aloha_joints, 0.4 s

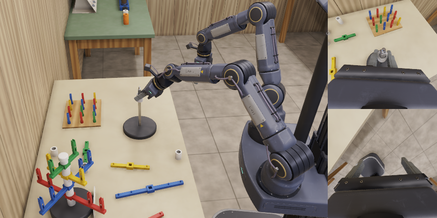R joints 18 14 -24 99 -11 55 -9, 350 -488 153, 0 0 -100, -45 -89 0, 110. L joints -54 69 -25 58 -26 30 48, 634 -217 186, 70 -18 -69, -25 -97 0, 25. Torso joints 505. Base. Camera 442 1088 1071, 5 -81 -59, -100 -8 3
[-0.939, 1.208, -0.428, 1.017, -0.458, 0.516, 0.830, 0.23, 0.316, 0.247, -0.420, 1.726, -0.198, 0.964, -0.151, 1.00, 0.505, 0.000, 0.000, 0.000]

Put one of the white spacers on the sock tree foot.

[-0.946, 1.355, -0.507, 1.056, -0.463, 0.352, 0.946, 0.00, 0.315, 0.247, -0.420, 1.727, -0.198, 0.964, -0.151, 1.00, 0.505, 0.000, 0.000, 0.000]
